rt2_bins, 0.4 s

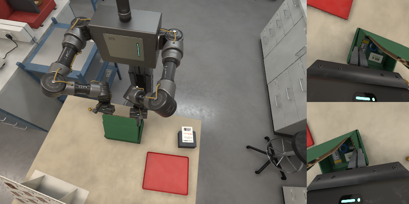R 447 -100 1030, 46 2 -89, -8 -100 -6, 3. L 440 118 1030, 46 1 -89, 14 -99 6, 3. Base. Camera 755 279 2036, -44 -8 -89, -19 98 0

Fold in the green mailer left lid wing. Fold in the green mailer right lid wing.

0 120 127 117 128 116 131 245 120 129 117 129 115 124 245 128 128 128
